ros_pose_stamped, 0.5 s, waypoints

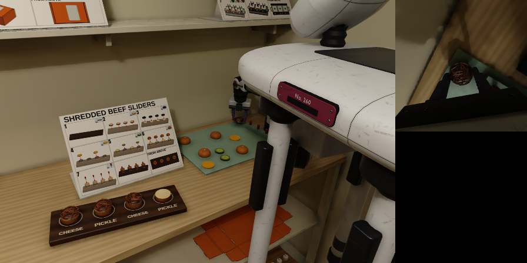R 953 -225 43, 18 -13 -98, -58 -81 0, 53. Base. Camera -354 518 673, 84 -32 -43, -35 -94 2
pose: {position: {x: 0.9526, y: -0.2252, z: 0.0429}, orientation: {x: 0.946, y: -0.303, z: 0.106, w: 0.033}}
gripper: {position: 0.0527}
base: {forward: 0.0000, left: 0.0000, turn_left: 0.000}

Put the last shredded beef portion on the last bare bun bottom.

pose: {position: {x: 0.9199, y: -0.1876, z: 0.0976}, orientation: {x: 0.947, y: -0.301, z: 0.107, w: 0.032}}
gripper: {position: 0.0496}
